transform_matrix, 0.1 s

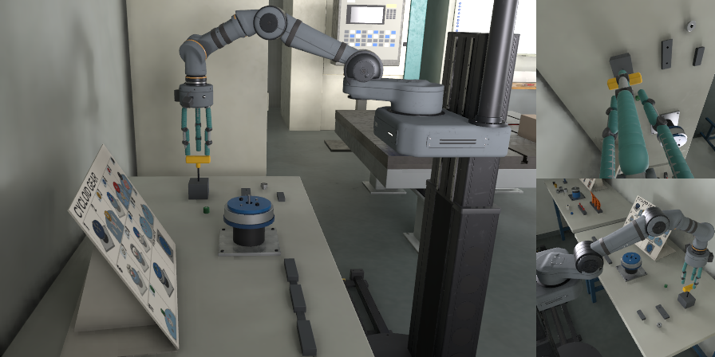R 669 -178 155, 0 0 -100, -87 -50 0, 52. Base. Camera 558 1329 532, -7 -95 -30, -100 7 2
matrix: 0.500 -0.866 0.001 0.669 -0.866 -0.500 0.004 -0.178 -0.003 -0.003 -1.000 0.155; gripper: 0.052
base: 0.000 0.000 0.000

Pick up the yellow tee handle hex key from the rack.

matrix: 0.501 -0.865 0.002 0.670 -0.865 -0.501 0.002 -0.179 -0.001 -0.003 -1.000 0.143
